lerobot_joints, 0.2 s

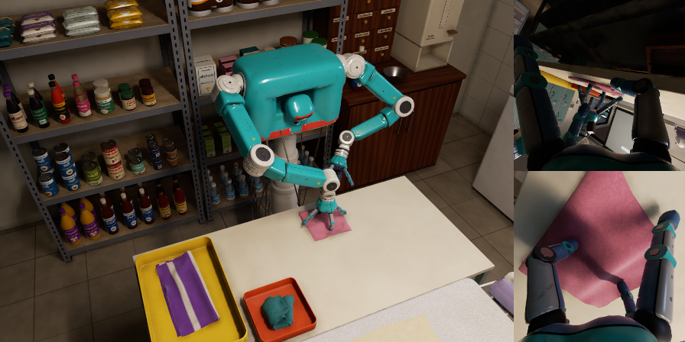R joints 65 10 -89 70 68 -69 79, 403 -1 14, 1 0 -100, 100 -3 1, 84, tips 0 -47 123, 92 0 112, 0 50 123, -95 0 109. L joints 20 53 -92 126 -39 -43 58, 242 117 40, 57 -59 -57, -11 63 -77, 46, tips 0 30 123, 96 0 108, 0 -30 123, -96 0 108. Torso joints 575. Base. Camera 1444 -677 1307, -72 26 -64, 36 93 -2
{"right_j1.pos": 65.0, "right_j2.pos": 10.3, "right_j3.pos": -88.7, "right_j4.pos": 70.5, "right_j5.pos": 68.2, "right_j6.pos": -69.0, "right_j7.pos": 79.0, "right_grip.pos": 67, "right_thumb_x.pos": 0.0, "right_thumb_y.pos": -47.3, "right_thumb_z.pos": 123.2, "right_index_x.pos": 91.8, "right_index_y.pos": 0.0, "right_index_z.pos": 112.4, "right_middle_x.pos": 0.0, "right_middle_y.pos": 50.5, "right_middle_z.pos": 122.8, "right_ring_x.pos": -95.3, "right_ring_y.pos": 0.0, "right_ring_z.pos": 109.1, "left_j1.pos": 19.7, "left_j2.pos": 53.0, "left_j3.pos": -91.6, "left_j4.pos": 125.5, "left_j5.pos": -39.4, "left_j6.pos": -43.3, "left_j7.pos": 57.9, "left_grip.pos": 37, "left_thumb_x.pos": 0.0, "left_thumb_y.pos": 29.8, "left_thumb_z.pos": 123.0, "left_index_x.pos": 96.3, "left_index_y.pos": 0.0, "left_index_z.pos": 108.4, "left_middle_x.pos": 0.0, "left_middle_y.pos": -29.7, "left_middle_z.pos": 123.2, "left_ring_x.pos": -96.0, "left_ring_y.pos": 0.0, "left_ring_z.pos": 108.3, "t1.pos": 575.1, "forward.pos": 0.0, "left.pos": 0.0, "turn_left.pos": 0.0}

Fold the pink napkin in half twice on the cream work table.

{"right_j1.pos": 64.5, "right_j2.pos": 10.4, "right_j3.pos": -89.0, "right_j4.pos": 71.5, "right_j5.pos": 68.0, "right_j6.pos": -69.2, "right_j7.pos": 79.7, "right_grip.pos": 50, "right_thumb_x.pos": 0.0, "right_thumb_y.pos": -44.1, "right_thumb_z.pos": 123.4, "right_index_x.pos": 91.8, "right_index_y.pos": 0.0, "right_index_z.pos": 111.4, "right_middle_x.pos": 0.0, "right_middle_y.pos": 43.6, "right_middle_z.pos": 123.4, "right_ring_x.pos": -91.1, "right_ring_y.pos": 0.0, "right_ring_z.pos": 112.5, "left_j1.pos": 19.8, "left_j2.pos": 53.0, "left_j3.pos": -91.6, "left_j4.pos": 125.5, "left_j5.pos": -39.3, "left_j6.pos": -43.3, "left_j7.pos": 57.9, "left_grip.pos": 36, "left_thumb_x.pos": 0.0, "left_thumb_y.pos": 29.9, "left_thumb_z.pos": 123.0, "left_index_x.pos": 96.7, "left_index_y.pos": 0.0, "left_index_z.pos": 108.6, "left_middle_x.pos": 0.0, "left_middle_y.pos": -29.9, "left_middle_z.pos": 123.1, "left_ring_x.pos": -95.9, "left_ring_y.pos": 0.0, "left_ring_z.pos": 108.5, "t1.pos": 575.0, "forward.pos": 0.0, "left.pos": 0.0, "turn_left.pos": 0.0}
